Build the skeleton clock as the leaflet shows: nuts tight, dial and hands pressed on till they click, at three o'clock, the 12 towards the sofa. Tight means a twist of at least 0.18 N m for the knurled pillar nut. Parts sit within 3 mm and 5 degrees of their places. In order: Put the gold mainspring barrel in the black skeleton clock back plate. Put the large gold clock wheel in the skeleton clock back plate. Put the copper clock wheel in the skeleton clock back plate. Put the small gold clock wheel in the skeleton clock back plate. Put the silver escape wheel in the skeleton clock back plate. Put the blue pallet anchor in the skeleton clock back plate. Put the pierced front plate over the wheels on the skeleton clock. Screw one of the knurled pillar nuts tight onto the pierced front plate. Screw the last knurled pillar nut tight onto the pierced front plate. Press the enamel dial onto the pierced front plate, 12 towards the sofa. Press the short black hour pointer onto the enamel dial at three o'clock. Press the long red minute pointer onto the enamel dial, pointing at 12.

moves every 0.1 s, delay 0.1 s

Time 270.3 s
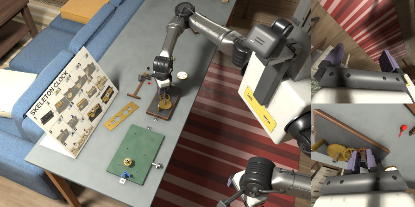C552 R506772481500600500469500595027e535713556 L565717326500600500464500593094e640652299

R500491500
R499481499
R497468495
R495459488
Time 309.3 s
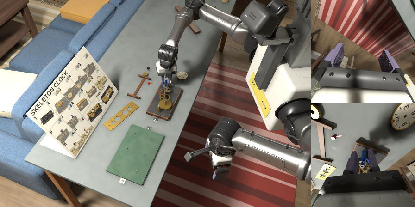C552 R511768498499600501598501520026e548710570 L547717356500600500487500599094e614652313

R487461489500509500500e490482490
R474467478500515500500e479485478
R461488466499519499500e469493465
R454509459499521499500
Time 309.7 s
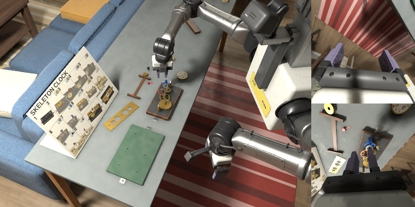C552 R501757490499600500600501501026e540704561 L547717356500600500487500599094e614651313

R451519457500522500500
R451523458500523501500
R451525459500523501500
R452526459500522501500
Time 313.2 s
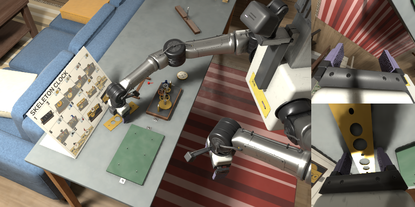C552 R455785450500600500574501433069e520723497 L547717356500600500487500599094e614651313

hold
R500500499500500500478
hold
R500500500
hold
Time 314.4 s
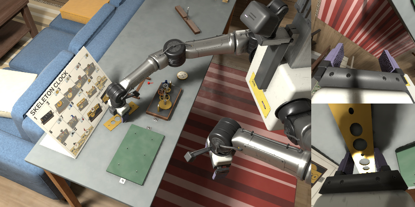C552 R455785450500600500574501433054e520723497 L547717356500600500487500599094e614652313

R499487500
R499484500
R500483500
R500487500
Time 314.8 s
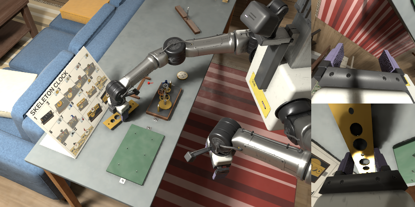C552 R455780450500600500574501433054e520720499 L547717356500600500487500599094e614651313

hold
hold
hold
R508495503500498499500
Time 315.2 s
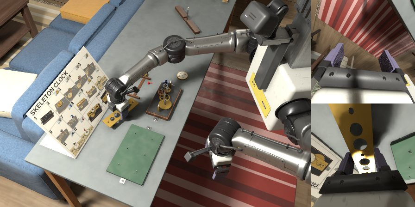C552 R455778450500600500574501433054e520719499 L547717356500600500487500599094e614651313

R517490507500496499500
R529485513500495500500
R539482516500493500500e503483550
R545479518500492500500e506481551
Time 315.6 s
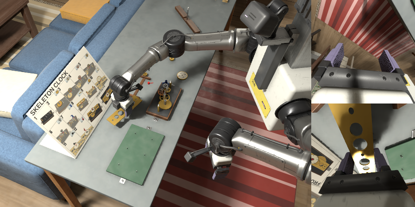C552 R464773453499600501578501437054e520714515 L547717356500600500487500599094e614651313

R546478518500491499500e509482547
R547478519500491499500
R547476519500491499500
R547478519500492499500
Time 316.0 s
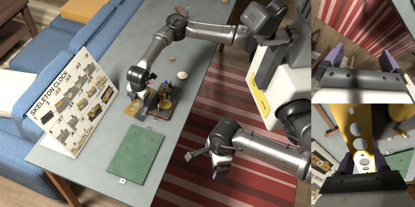C552 R486763462499600500586501449054e525708534 L547717356500600500487500599094e614652313

R547479518500492499500
R546483518500492499500
R542489517500492499500
R530500512500494499500
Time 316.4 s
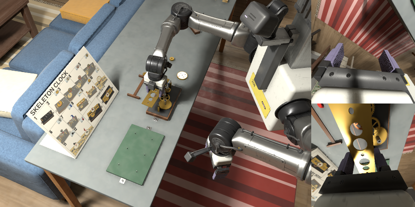C552 R502757469500600500591501458054e531704547 L547717356500600500487500599094e614652313

R517507507
R507507502
R502502501500499500500
hold
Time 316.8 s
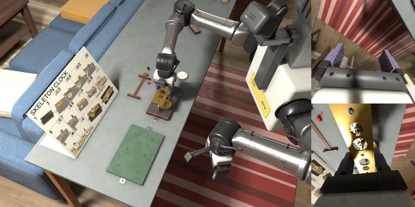C552 R509759471500600500592500462054e532706550 L547717356500600500487500599094e614652313

hold
R500504500
R500509500500501500500
R500512500
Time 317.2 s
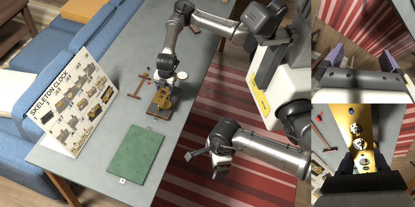C552 R509761472500600500593500462054e532707550 L547717356500600500487500599094e614652313

R500511500
R499509500
R500508500
R500507500e499501498
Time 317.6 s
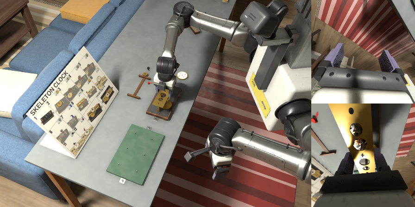C552 R509765472500600500592500462054e532709549 L547717356500600500487500599094e614652313

R500507500e499500499
R499506500
R500505500
R500502500
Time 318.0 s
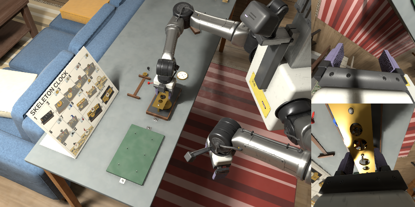C552 R509768472500600500592500462054e532710549 L547717356500600500487500599094e614651313

hold
hold
R500500500500500500514
hold
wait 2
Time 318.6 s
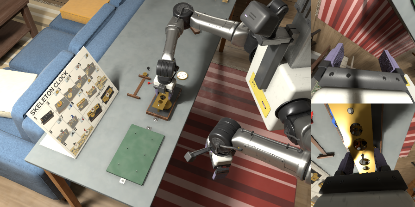C552 R509769472500600500592500462054e532710549 L547717356500600500487500599094e614651313

hold
hold
hold
hold
R500495502
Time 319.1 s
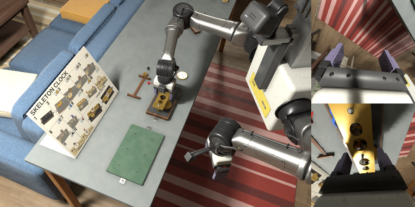C552 R509769472500600500592500462068e532710549 L547717356500600500487500599094e614651313

R501486505500501500500
R503482518500505500500
R506484537500510500500
R509491554500513500500
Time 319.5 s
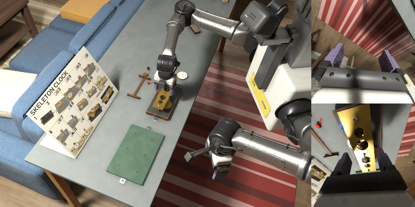C552 R510763479500600500589500455068e536707556 L547717356500600500487500599094e614651313

R511497564500515500500
R511502567500516500500e548501548
R511504568500516499500e553500546
R511504568500516499500
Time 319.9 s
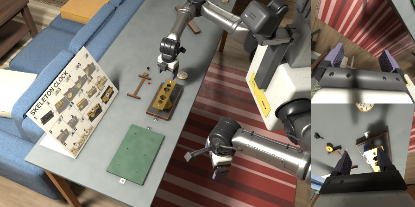C552 R515763507500600499577500436068e556707577 L547717356500600500487500599094e614651313

R511504568501517500500
R512505567501517500500
R511507567501516500500
R510515560500515500500
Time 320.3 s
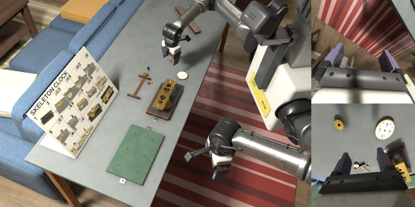C552 R519765535500600500560500420068e579709590 L547717356500600500487500599094e614652313

R508526549500514500500
R505531532500511500500
R502527516501507500500
R500518505
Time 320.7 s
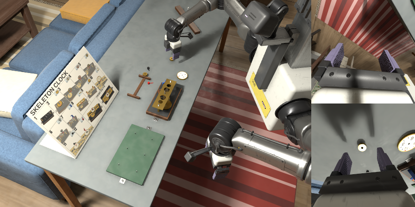C552 R522776550500600500546500411068e589711593 L547717356500600500487500599094e614651313

R500508501
hold
hold
hold
R499506498500500500473
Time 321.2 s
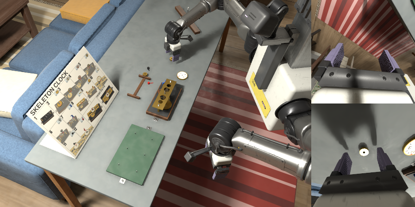C552 R522778550500600500545500411068e589712593 L547717356500600500487500599094e614651313

R499513498
R500515498
R500513499
R500508500
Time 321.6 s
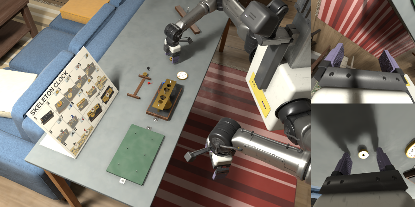C552 R522783550500600500545500411057e587712592 L547717356500600500487500599094e614651313

hold
hold
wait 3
R500500500499500500478
hold
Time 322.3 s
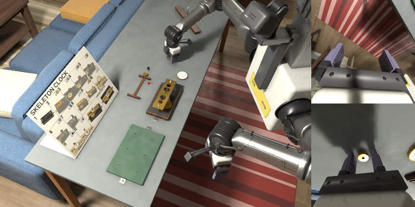C552 R522784550500600500545500411041e587713592 L547717356500600500487500599094e614651313

hold
hold
hold
hold
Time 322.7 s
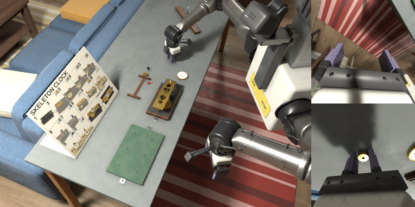C552 R522784550500600499545499411026e587713592 L547717356500600500487500599094e614651313

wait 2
R500498500500500500492
R500495500
R500490500
R500486500
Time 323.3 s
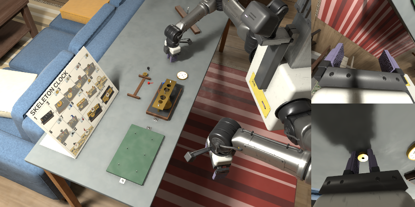C552 R522783550500600499545499411025e587712592 L547717356500600500487500599094e614651313

R500485500
R500487500
R500491500
hold
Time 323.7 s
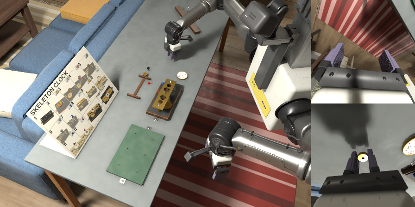C552 R522777550500600499545499411025e589711593 L547717356500600500487500599094e614651313

hold
R500500500
hold
R500498495501495500500
R499495485501485500500
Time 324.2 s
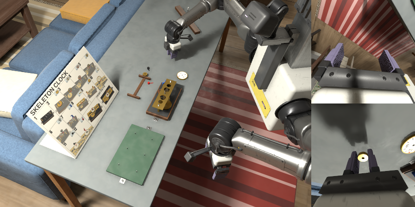C552 R522777550500600500546500411025e588711593 L547717356500600500487500599094e614651313

R498492474500474500500
R497490466500465500500e478497494
R497488463500461500500e475496492
R497488462500460500500e473496490
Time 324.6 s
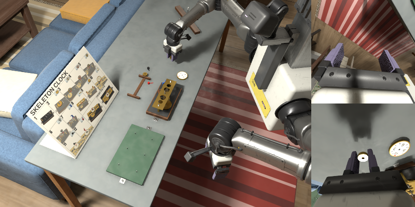C552 R521773538500600501578500437025e580711590 L547717356500600500487500599094e614651313

R498488461500460499500e472497489
R497488461500460499500e470496488
R497488462500460500500e470496484
R497488462499459500500e471496484
